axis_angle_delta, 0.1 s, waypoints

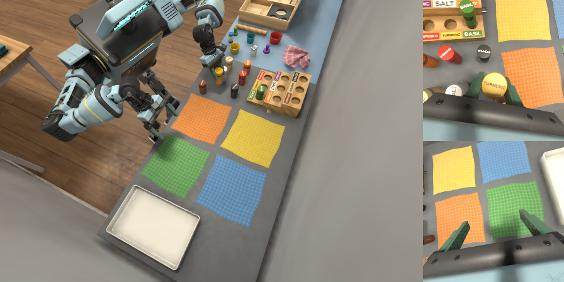R 568 -217 203, 48 13 -87, 26 -97 0, 110. L 531 174 142, 47 -4 -88, -9 -100 0, 41. Base. Camera 1007 -425 927, -31 32 -89, 78 63 -4

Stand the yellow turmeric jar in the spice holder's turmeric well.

right position: 0.0 0.0 0.0; rotation: -0.06 0.96 -0.29 0.4
left position: 3.8 3.4 2.5; rotation: -0.79 0.18 0.59 0.2; gripper: 3.2
